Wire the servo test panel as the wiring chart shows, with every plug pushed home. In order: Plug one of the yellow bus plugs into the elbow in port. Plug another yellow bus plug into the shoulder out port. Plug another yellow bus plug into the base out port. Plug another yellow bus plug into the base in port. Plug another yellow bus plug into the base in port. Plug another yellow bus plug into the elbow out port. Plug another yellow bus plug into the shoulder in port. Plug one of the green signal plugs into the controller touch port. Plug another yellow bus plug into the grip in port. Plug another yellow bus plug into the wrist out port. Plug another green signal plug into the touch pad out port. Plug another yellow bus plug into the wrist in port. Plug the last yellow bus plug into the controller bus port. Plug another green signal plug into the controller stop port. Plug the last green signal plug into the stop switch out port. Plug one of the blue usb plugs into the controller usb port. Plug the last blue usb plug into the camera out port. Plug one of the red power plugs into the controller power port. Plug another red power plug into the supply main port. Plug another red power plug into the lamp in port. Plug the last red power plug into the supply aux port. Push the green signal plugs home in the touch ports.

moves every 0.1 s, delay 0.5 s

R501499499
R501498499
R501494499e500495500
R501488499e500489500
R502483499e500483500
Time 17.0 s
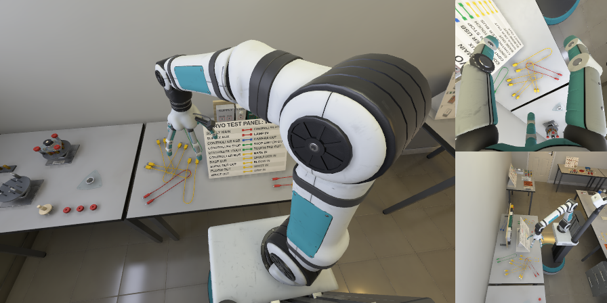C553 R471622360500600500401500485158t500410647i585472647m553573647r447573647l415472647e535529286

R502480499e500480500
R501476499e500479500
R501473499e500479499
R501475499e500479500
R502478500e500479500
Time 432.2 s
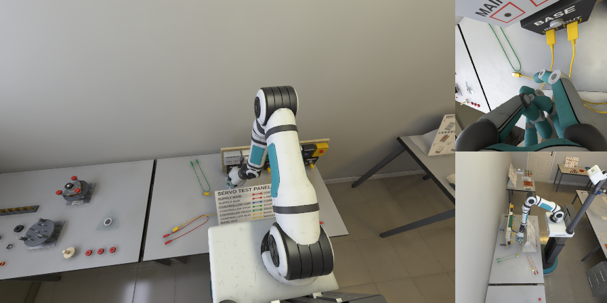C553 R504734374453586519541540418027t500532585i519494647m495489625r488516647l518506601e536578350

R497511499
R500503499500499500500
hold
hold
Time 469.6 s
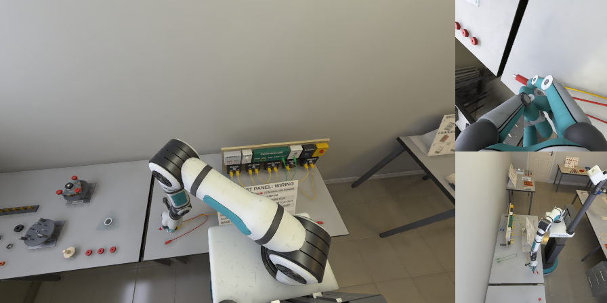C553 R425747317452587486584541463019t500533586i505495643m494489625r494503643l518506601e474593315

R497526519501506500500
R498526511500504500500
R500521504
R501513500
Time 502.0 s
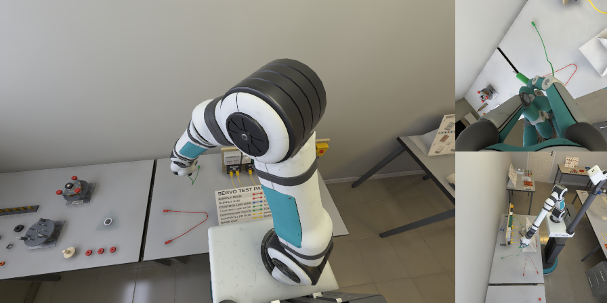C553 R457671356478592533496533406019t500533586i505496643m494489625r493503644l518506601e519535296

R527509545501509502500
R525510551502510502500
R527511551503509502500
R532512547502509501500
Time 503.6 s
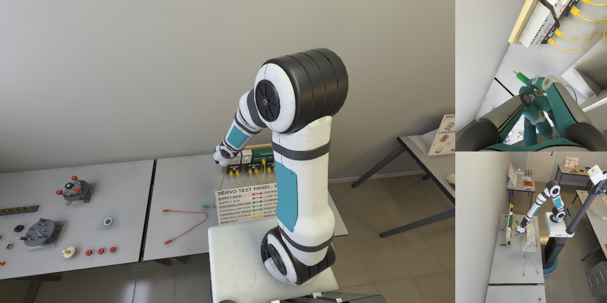C553 R500683379483591538475533409019t500533586i505496643m494490625r493503644l518506601e530537309

R554511504500507499500
R554511504501507500500
R554511503502506500500
R554511502502506499500
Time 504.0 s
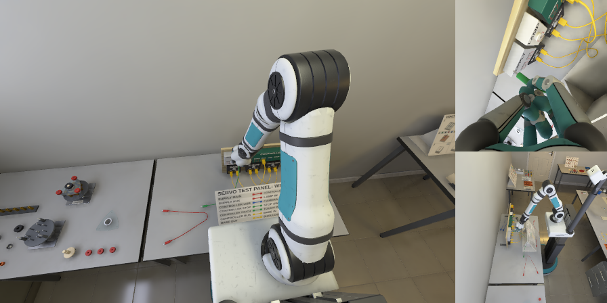C553 R521691384488592538466532412019t500532585i505496643m494490625r493503644l518506601e536541317

R553512502502506499500
R552514502503505499500
R550519505503503499500
R546523508504502500500
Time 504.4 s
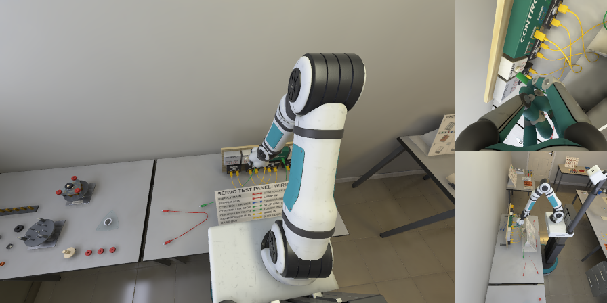C553 R544697386492591540457533416019t500533585i505496643m494490625r493503644l518506601e547544324

R535528509
R523531507502500500500
R510528505501499501500
R502521503
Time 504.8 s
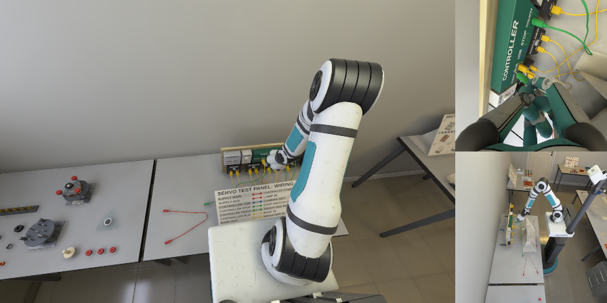C553 R567704387496590544451536421019t500533585i505496643m494490625r493503644l518506601e560550328

R499511501500499500500
hold
hold
hold
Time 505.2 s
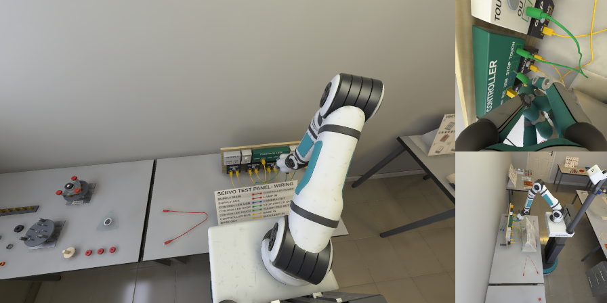C553 R580717391495588546450538422019t500533585i504496643m494490625r493503644l518506601e573562336

hold
hold
hold
hold
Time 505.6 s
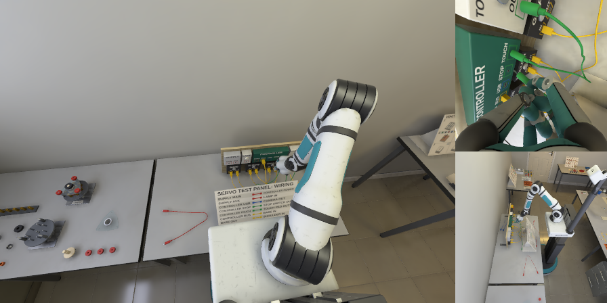C553 R580721392494588546451538421019t500533586i504496643m494489625r493503644l518506601e575567339

hold
R499499500
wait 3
R499500500502499500500
R499500501503498500500
R499500502503497500500
R499499502503497500500
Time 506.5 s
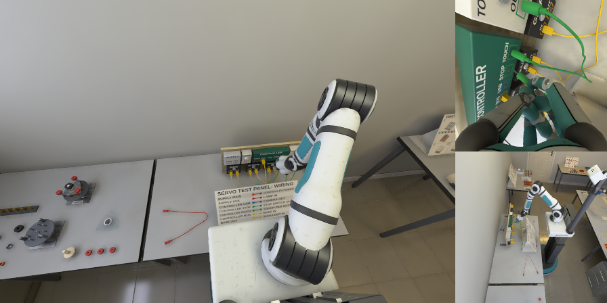C553 R580721392494588546451538421019t500533586i504496643m494489625r493503644l518506601e575567339

R499499501502498501500
R499500501501498501500
R500500501501499500500
R500499502
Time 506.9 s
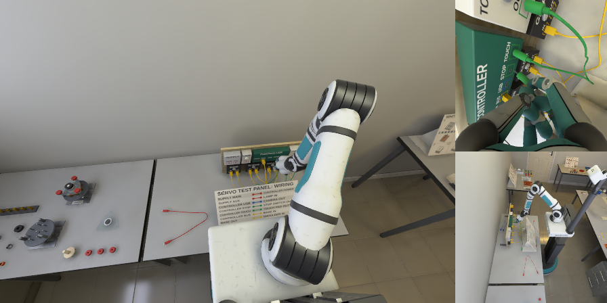C553 R580721393493587549453540422019t500533585i504496643m494490625r493503644l518506601e575568340

R500499502
R499499502
R499499502
R500498502
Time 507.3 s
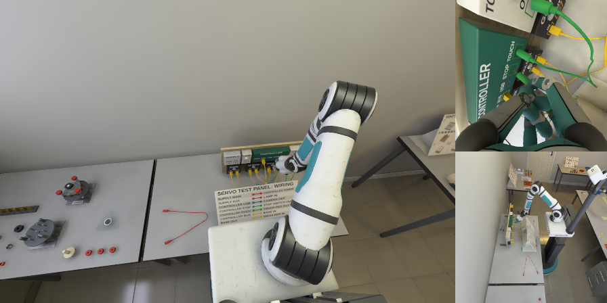C553 R579722394491586550455541421019t500533586i504496643m494490625r493503644l518506601e576569340

R500499502
hold
R500499501
hold
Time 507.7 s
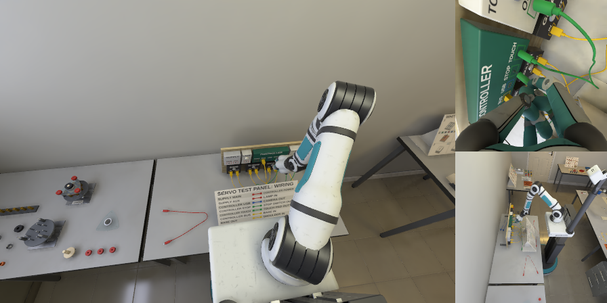C553 R579722395491586551455542421019t500532585i505496643m494490625r493503644l518506601e576569340

hold
hold
hold
hold
R500499498
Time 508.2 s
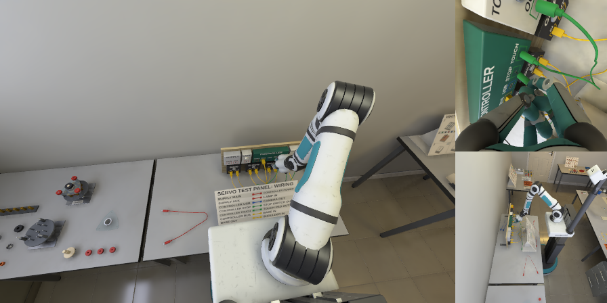C553 R579721396491586551455542421019t500533586i505497643m494490625r494503644l518506601e575569341

R501499496
R501499495
R500499495
R500500497499498500500
R500501498498497500500
R500501498498497500500
R500501498498497500500
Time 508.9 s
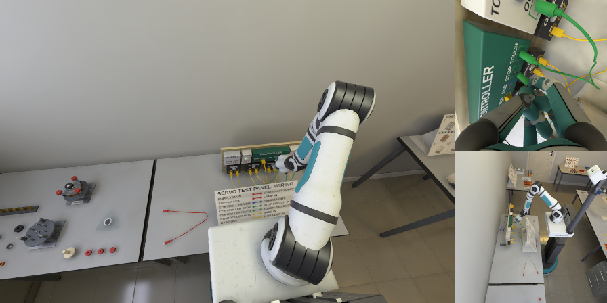C553 R579721395491586551455542421019t500533585i505497643m494490625r494503644l518506601e576569340

R500500500
R500499501
R500499502
R500499502
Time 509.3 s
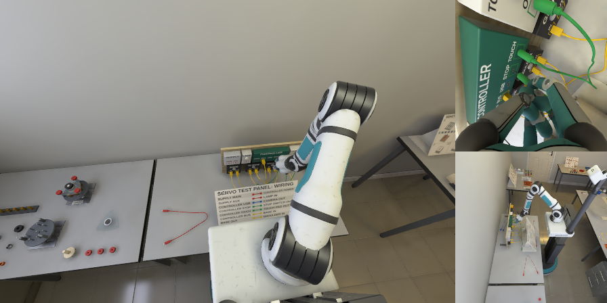C553 R579722395490587549457540419019t500533585i505497643m494490625r494503644l518506601e576569340

R500499502
R500499502
R499499503
R499499504
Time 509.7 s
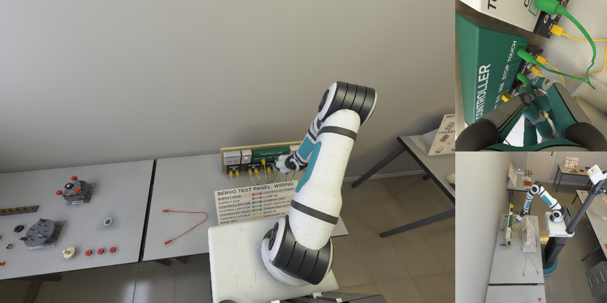C553 R579722395488587547459539418019t500533585i505497643m494490625r494503644l518506601e576569340

hold
hold
hold
hold
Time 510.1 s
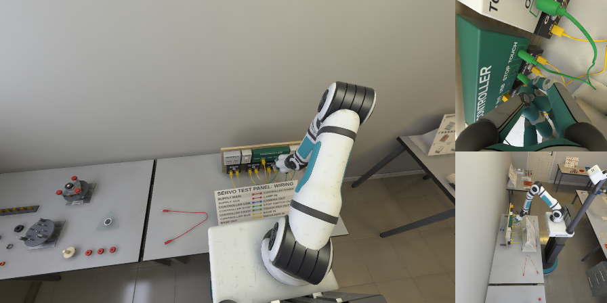C553 R579722396489587547459539418019t500533586i505498643m494489624r494504644l518506601e576569341

hold
R500499499
R500499496
R500500495
R501499495
R502498496501500500500
R502498497502500500500
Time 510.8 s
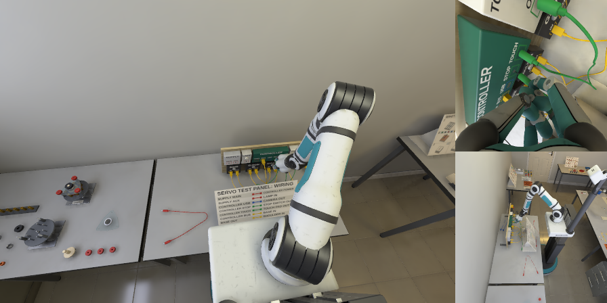C553 R579722396489588547459539418019t500533586i506499643m494490625r495505644l518506601e576569341

R501498498503500500500
hold
R500499500
R500499501
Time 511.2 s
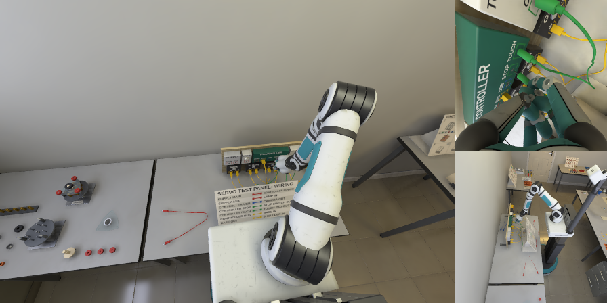C553 R579722394489587547459539418019t500532585i505497643m494490625r494503644l518506601e576569340

R500499502
R499499502
R499499501
R500499501
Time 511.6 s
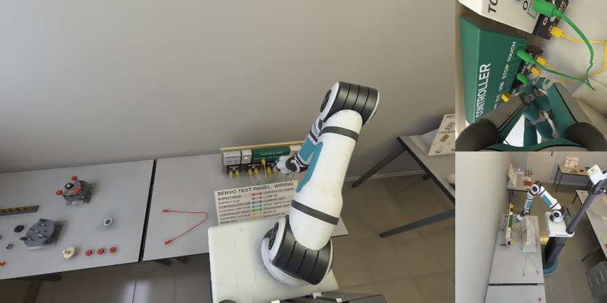C553 R580722394489586550459542419019t500533585i505497643m494490625r494503644l518506601e577569340

R500499501
R500498501
hold
R500499500
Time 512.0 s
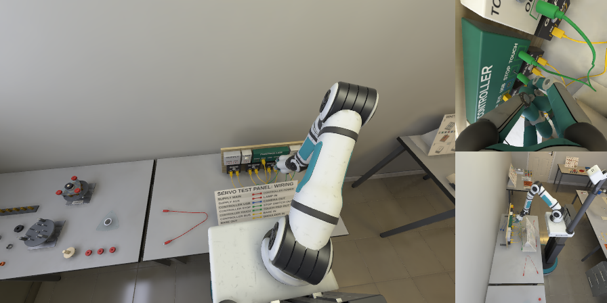C553 R580722395489586550459542419019t500533586i505497643m494489625r494503644l518506601e577569340

hold
hold
hold
R500499501
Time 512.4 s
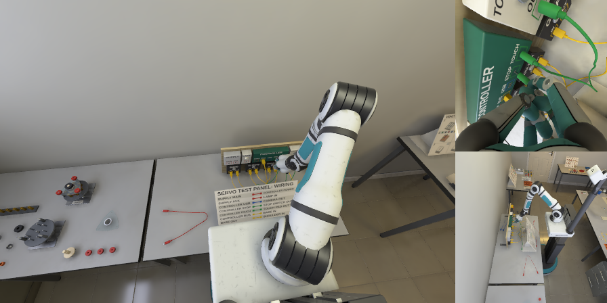C553 R580722396489586550459542419019t500533585i505497643m494490625r494503644l518506601e577569340

R499499502
R499499502
R500499502
R500499503
hold
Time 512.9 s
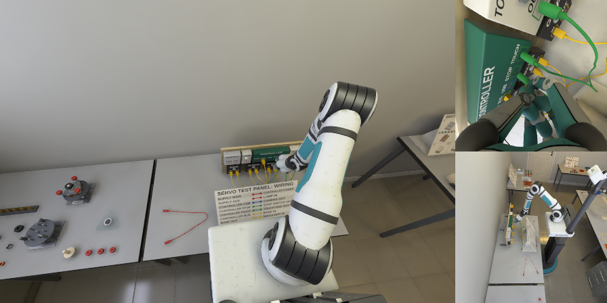C553 R580722396489586550459542419019t500533585i505497643m494490625r494503644l518506601e577569340

hold
hold
hold
hold
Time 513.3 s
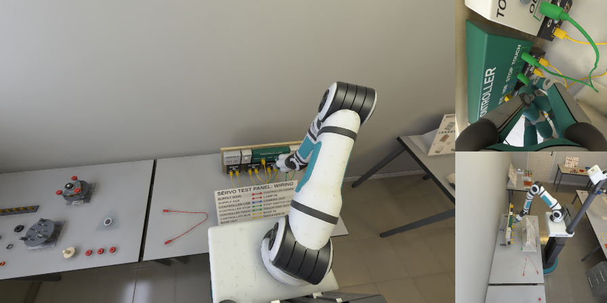C553 R580721397489586550459542419019t500533585i505498643m494490625r495504644l518506601e576569341

hold
hold
R500499502
R499499503
R499498505
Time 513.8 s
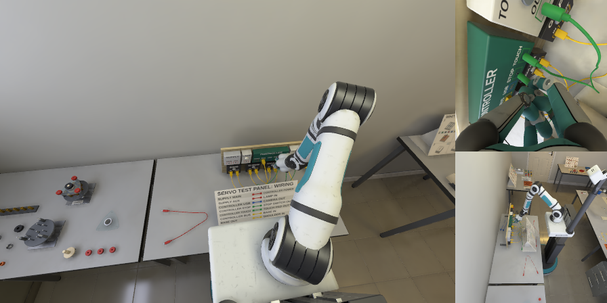C553 R580721397489586550459542419019t500532585i505498643m494490625r495504644l518506601e576569341

R499498506
R499498507
R499499507
R499499508
R498499509
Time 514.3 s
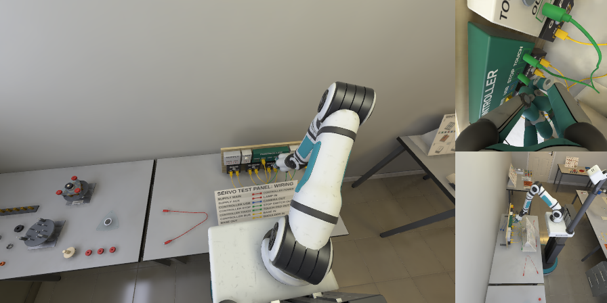C553 R579721398489586550459541419019t500533585i506498643m494490625r495504644l518506601e576570341

Rr513483484
R499499508i480503485
hold
hold
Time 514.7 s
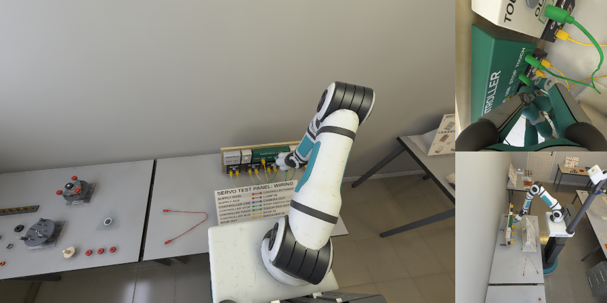C553 R579721399489586549459541419019t500533585i507501643m494490625r496506645l518506601e576570341

hold
R499499502
R500500499
R500500498
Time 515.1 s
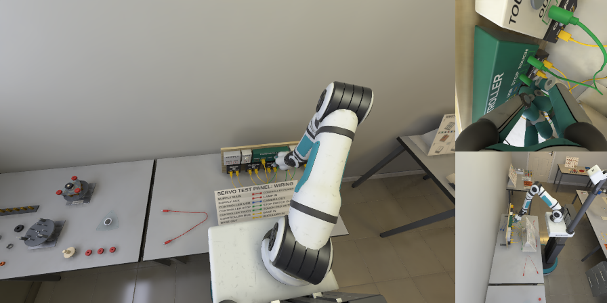C553 R579721400489586549459541419020t500533585i507502643m494490625r496507645l518506601e575570341

R499499497
hold
hold
hold
hold
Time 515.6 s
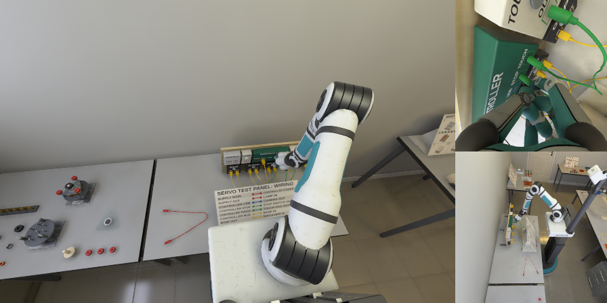C553 R579721400489586550459541419019t500533586i506500643m494490624r495506645l518506601e575570341

hold
Ri510497501r494508501
hold
R500499499i510497501r494508501
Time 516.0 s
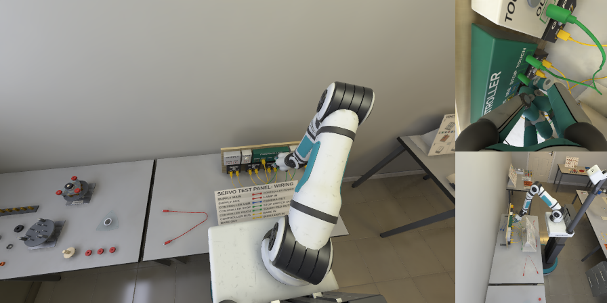C553 R579721399489586550459542419019t500533585i505498643m494490625r494504644l518506601e575570341

Ri512496502r494509501
Ri508497503r496507502
Ri504498503r499505502
hold
Ri499500501r501500501
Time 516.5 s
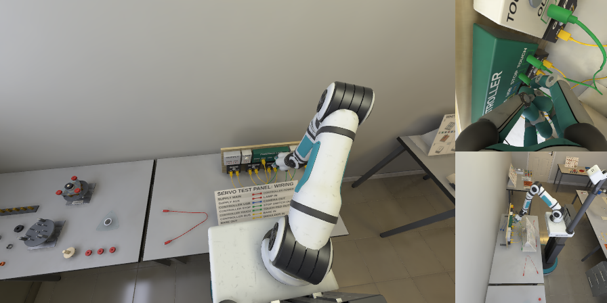C553 R579721399489586550459542419023t500533585i512497643m494490625r491509644l518506601e576570341

hold
hold
R500490497
R498480494
R490474488501495500500
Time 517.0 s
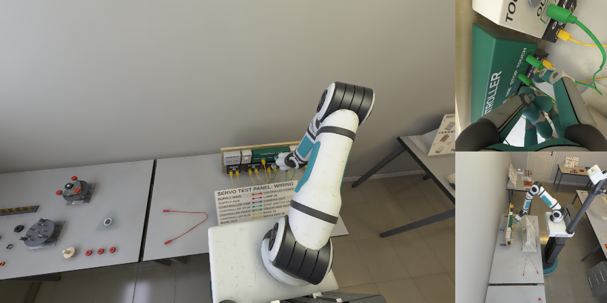C553 R579721399489586550459542419028t500533586i520493646m494490625r487517647l518506601e576570341

R479475483500488500500
R466486480499481499500
R457500479498476498500
R454509480498474498500
R454512481497472498500
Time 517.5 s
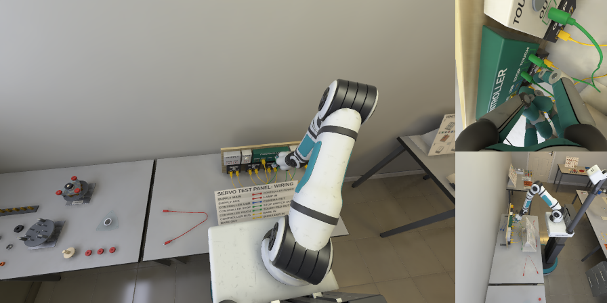C553 R579717398489586550459542419028t500532585i520493646m494490625r488516647l518506601e575566338

R455515482497472498500
R456517483498472498500
R456518485499471498500
R456517487500471499500
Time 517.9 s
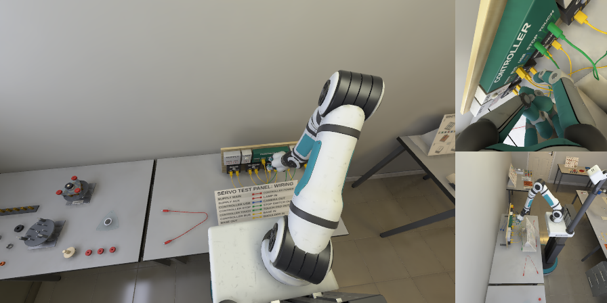C553 R565711390478587545482541411028t500533585i520493646m494490625r488516647l518506601e570559335

R456518484500472500500
R456519481499473500500
R455518481499474501500
R455517482500476502500
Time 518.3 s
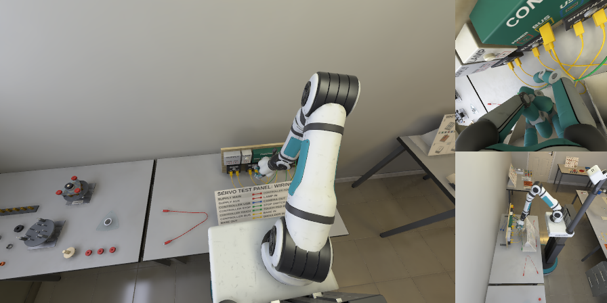C553 R545718382466589529522538410028t500533586i520493646m494490624r488516647l518506601e562563341

R456520481500478502500
R459525479498481503500
R467529480497486503500
R477530483498489503500
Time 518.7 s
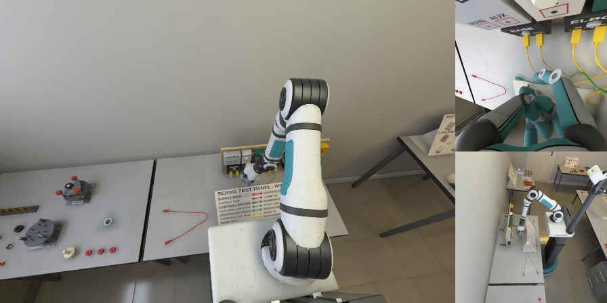C553 R525727375458590512558537428028t500533585i520493646m494490625r488516647l518506601e551570347

R488526488499489504500
R497520493500490504500
R501510497501494502500
hold
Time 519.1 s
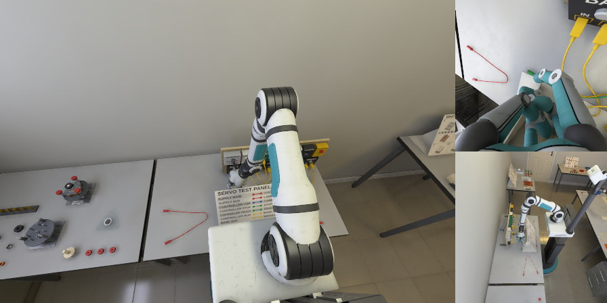C553 R506736366454589495578537450028t500533586i520493646m494490624r488516647l518506601e537580351

R501499499
hold
hold
hold
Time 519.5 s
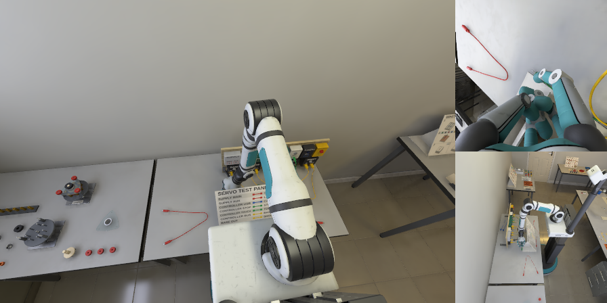C553 R499748360452587485584540463028t500532585i520493646m494490625r488516647l518506601e532593355

hold
R502500499
hold
hold
R501499500
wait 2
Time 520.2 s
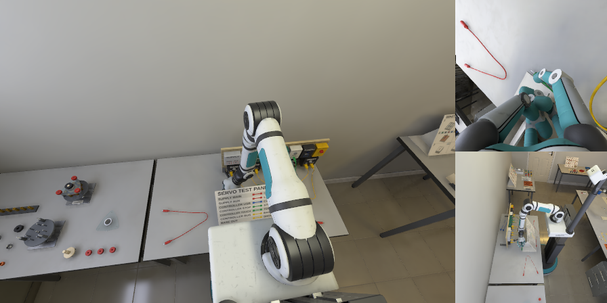C553 R499749360452587485584541465028t500532585i520493646m494490625r488516647l518506601e532594355

R499499499499502497500
R497499499498505494500
R494500499497509490500
R492501499496512487500
R492502499497511487500
R493504498497509489500
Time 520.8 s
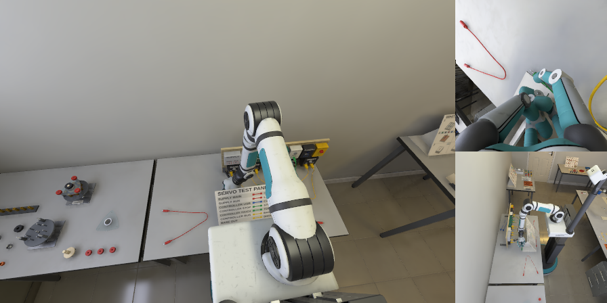C553 R499749360452587485584541465028t500533586i520493646m494490625r488516647l519506601e532594355

R497506498498506493500
R500508497499503496500
R502510495
R503512494
